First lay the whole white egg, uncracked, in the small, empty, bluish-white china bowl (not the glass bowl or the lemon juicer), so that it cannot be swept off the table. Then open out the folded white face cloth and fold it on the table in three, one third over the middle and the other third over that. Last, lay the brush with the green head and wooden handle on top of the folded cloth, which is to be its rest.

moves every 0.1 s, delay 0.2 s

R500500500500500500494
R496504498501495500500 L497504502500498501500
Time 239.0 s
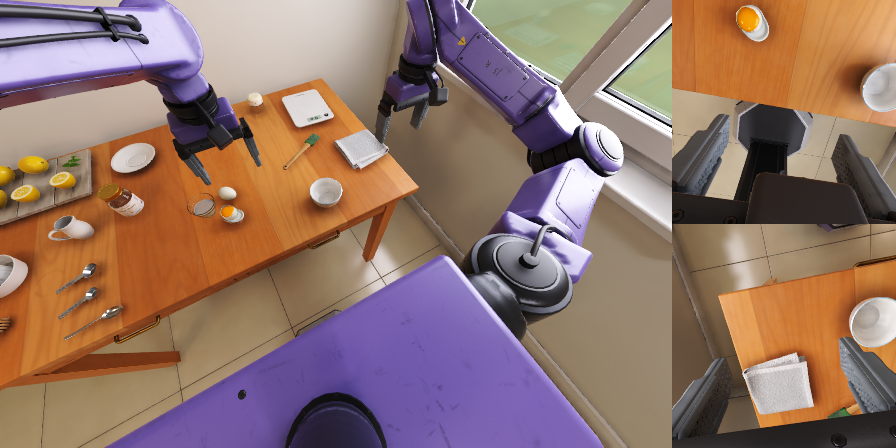C562 R537594365500600500412500453094e601571320 L446589330500600500588500547094e430511251

R490510495502488500491 L493510507501494502493
R482519490503479499500 L487519513502489503500
R475526487503471499490 L481527519504484504489
R470531485504465498500 L476535524504480506500
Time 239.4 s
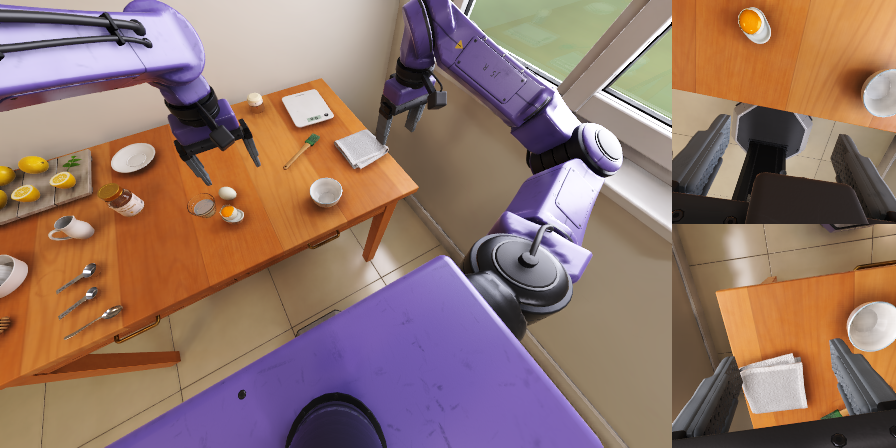C562 R536596365500600501415501447079e601571320 L445591331499600500587501550087e431512252

R467533484505463498491 L473539527505477507494
R466534483505462499500 L471541528505475507500e510524527
R467534483505462499490 L470542529506475507495e502528528
R466534482504462499500 L470542529506475507500e495533528
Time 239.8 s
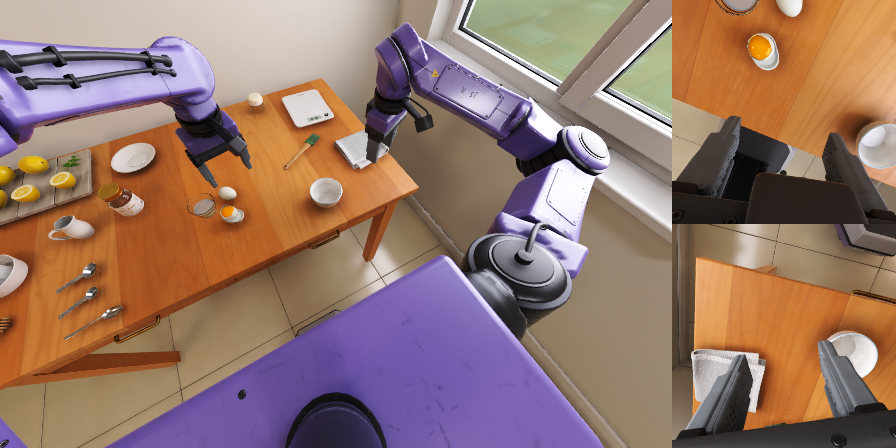C562 R526606360501600506442506419060e599573321 L437602339492600503573504568076e434516258

R466533483505462499490 L470542529506475508495e490538528
R466533483505462499500 L470542528506475508500e490542528
R467533483505462499491 L470542528506475508495e490547528
R467533482505462499500 L472541527505476507500e493550525
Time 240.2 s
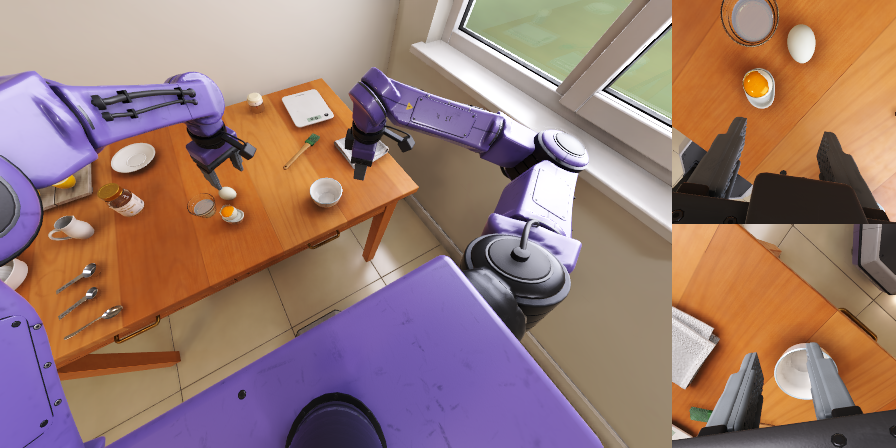C562 R515618354498599512482511402040e595577324 L427616349482598505550504586066e434527267

R467533482505462499495 L473539525505477507500e495553523
R470529485504466499500 L477533521505480506500e499548519
R475524487503472499500 L482525516504485505500
R483516491502481500500 L488515511503490503500
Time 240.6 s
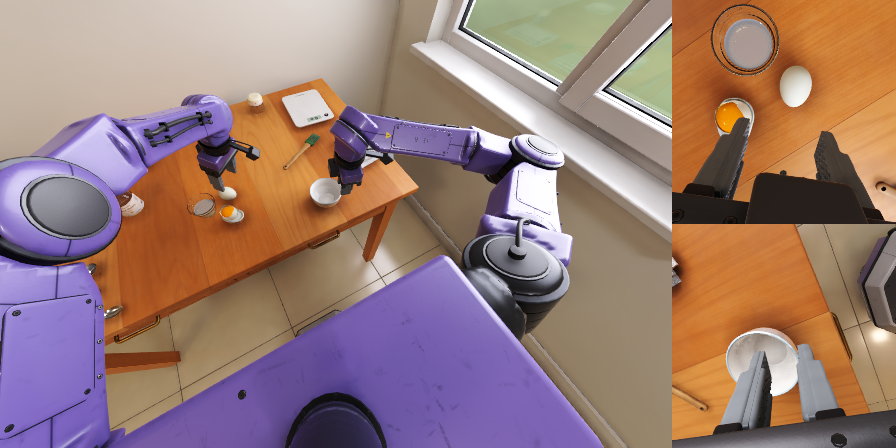C562 R504629349494599516526517405026e590582327 L418629358473596504524502597061e431543276

L495508506
R497503498
hold
hold
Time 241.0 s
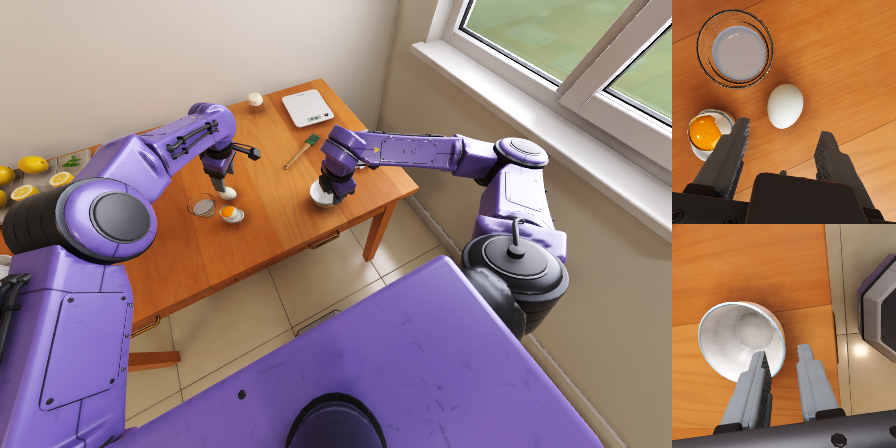C562 R498634346491598516546519413026e587585329 L415635361470595504513500599061e431554280

hold
R500510503
R499521505501500499500
R499529506
R498530506
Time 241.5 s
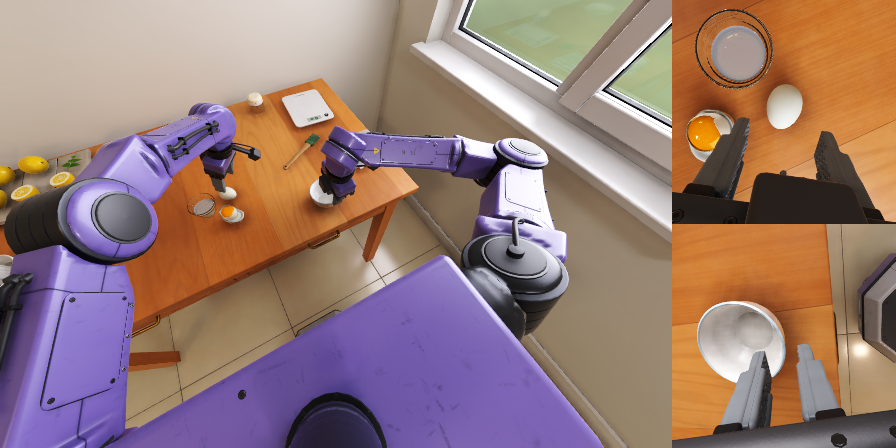C562 R498636346491598516546519413026e587585329 L414635361470595504513500599061e431555280

R498527505
R498523504e497512498
R499515502
hold
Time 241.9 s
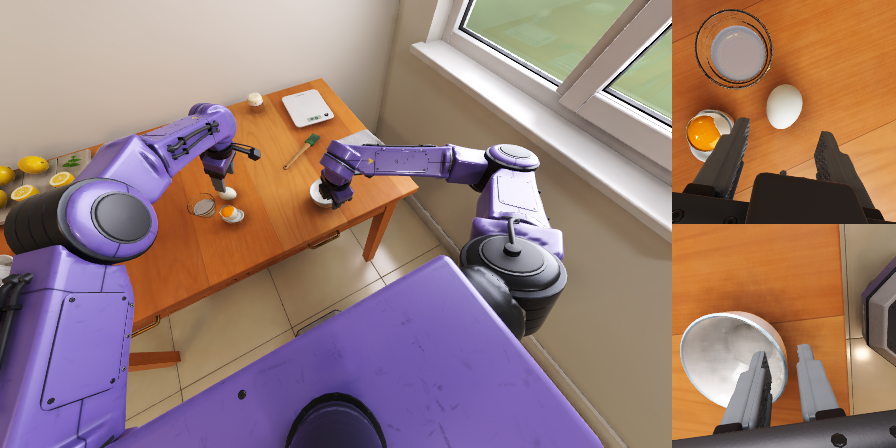C562 R497646348492598517546519413026e585588328 L414635361470595504513500599061e431555280

hold
R500500500500501501474
hold
R500500500
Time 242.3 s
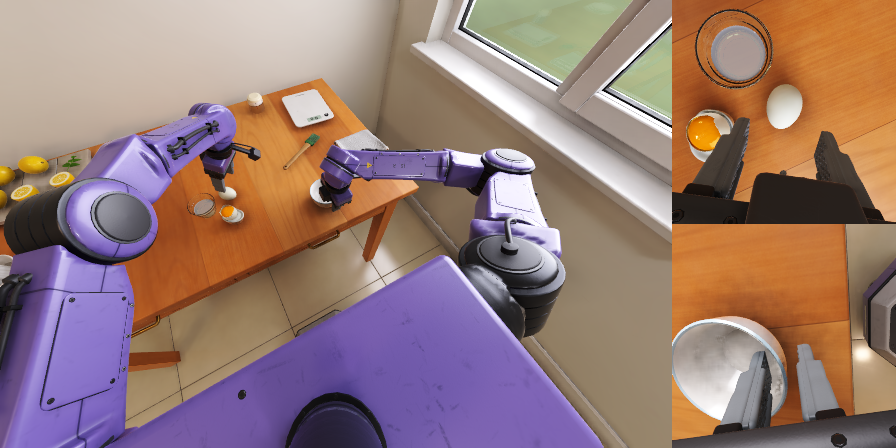C562 R497648349492598517546519413025e585590328 L414635361470595504513500599061e431555280

hold
hold
hold
R499495498
R496490497
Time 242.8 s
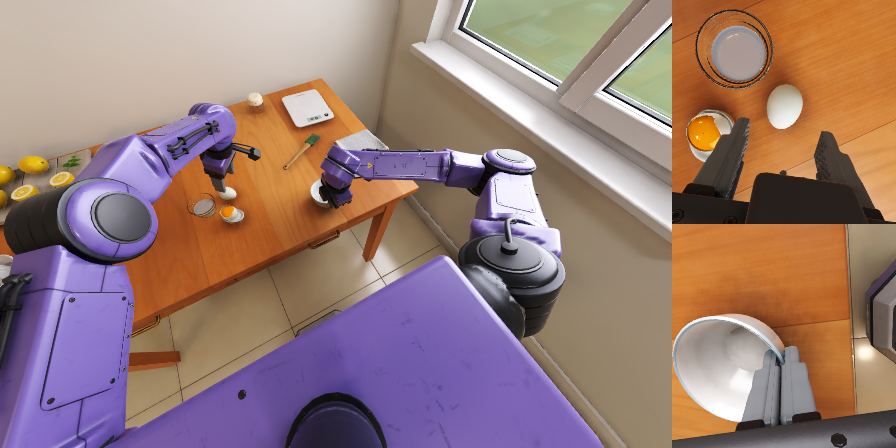C562 R497648349491598518545520413005e585591328 L414635361470595504513500599061e431555280

R488487493
R479489489
R471493484
R466497481
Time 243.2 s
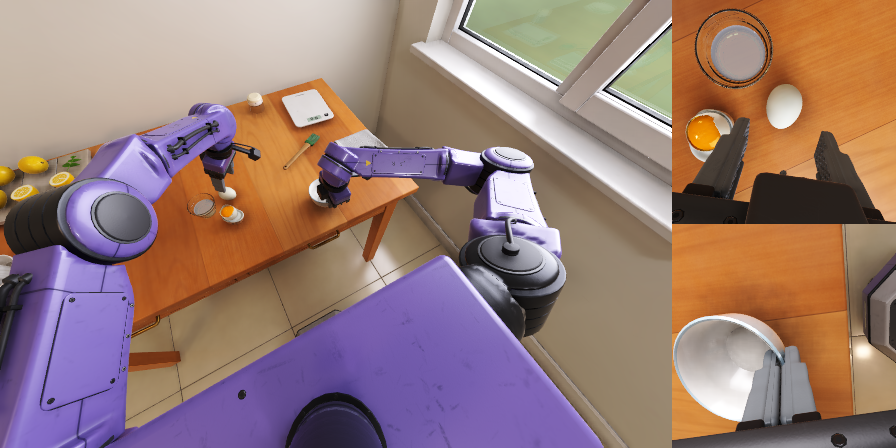C562 R495646347491598517545519413005e584590328 L414635361470595504513500599061e431555280

R464499479
R464499479
R464499479
R466500480
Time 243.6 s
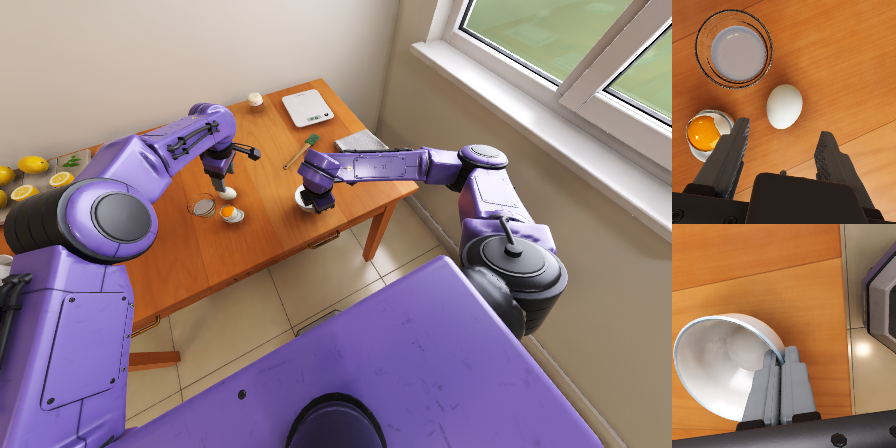C562 R484645342491598517545519413005e574592332 L414635361470595504513500599061e431555280

R473503485
R482507489
R490509494
R495510497
